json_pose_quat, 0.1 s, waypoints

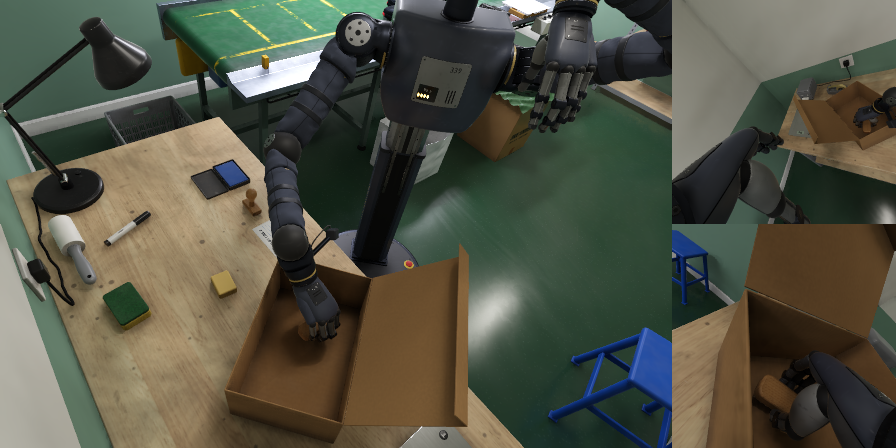R 645 -197 47, 0 0 -100, 66 75 0, 31, tips 14 23 124, 20 69 125, 4 69 125, -12 69 122, -28 66 110. L 437 86 540, 0 0 -100, -100 0 0, 96, tips 15 12 123, 21 -106 124, 4 -106 125, -13 -107 122, -28 -104 102. Camera 1073 -217 870, -66 2 -75, -12 99 13
{"right": {"position": [0.645, -0.197, 0.047], "rotation": [0.001, -0.353, -0.936, 0.002], "gripper": 0.031, "thumb": [0.014, 0.023, 0.124], "index": [0.020, 0.069, 0.125], "middle": [0.004, 0.069, 0.125], "ring": [-0.012, 0.069, 0.122], "little": [-0.028, 0.066, 0.110]}, "left": {"position": [0.437, 0.086, 0.540], "rotation": [0.000, 0.707, -0.707, 0.000], "gripper": 0.096, "thumb": [0.015, 0.012, 0.123], "index": [0.021, -0.106, 0.124], "middle": [0.004, -0.106, 0.125], "ring": [-0.013, -0.107, 0.122], "little": [-0.028, -0.104, 0.102]}}

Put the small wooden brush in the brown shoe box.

{"right": {"position": [0.645, -0.198, 0.032], "rotation": [-0.001, -0.353, -0.935, 0.001], "gripper": 0.017, "thumb": [0.014, 0.039, 0.120], "index": [0.021, 0.060, 0.123], "middle": [0.004, 0.064, 0.124], "ring": [-0.012, 0.067, 0.121]}}
